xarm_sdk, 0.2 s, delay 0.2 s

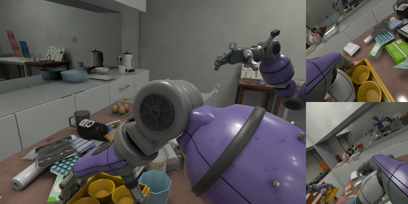R 430 -30 397, -15 91 -38, 97 21 11, 96, tips 15 -12 123, 21 106 124, 4 106 125, -13 107 122. L 508 495 195, 1 0 -100, -96 -27 -1, 96, tips 15 21 118, 21 -112 122, 4 -109 124, -12 -109 120. Base. Camera 302 670 465, 52 -79 -31, -83 -56 4
right.set_servo_cartesian([429.6, -30.1, 396.9, 164.5, -66.6, 116.2])
right.set_gripper_position(850)
right.move_thumb(14.9, -12.0, 123.1)
right.move_index(21.1, 105.6, 124.2)
right.move_middle(4.0, 106.3, 125.3)
right.move_ring(-12.5, 106.7, 121.6)
left.set_servo_cartesian([508.5, 495.2, 194.6, -179.7, 0.0, -74.1])
left.set_gripper_position(850)
left.move_thumb(15.3, 21.4, 118.5)
left.move_index(21.4, -111.6, 121.8)
left.move_middle(4.5, -109.4, 124.4)
left.move_ring(-12.2, -109.3, 120.4)
base.move(0.0, 0.0, 0.0)

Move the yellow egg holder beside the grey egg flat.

right.set_servo_cartesian([430.3, -30.2, 399.7, 165.6, -66.9, 115.3])
left.set_servo_cartesian([507.6, 494.8, 198.3, -180.1, 0.2, -74.1])
left.move_thumb(13.3, 11.7, 121.4)
left.move_index(20.6, -101.2, 125.9)
left.move_middle(4.2, -104.1, 124.9)
left.move_ring(-12.1, -106.7, 121.2)
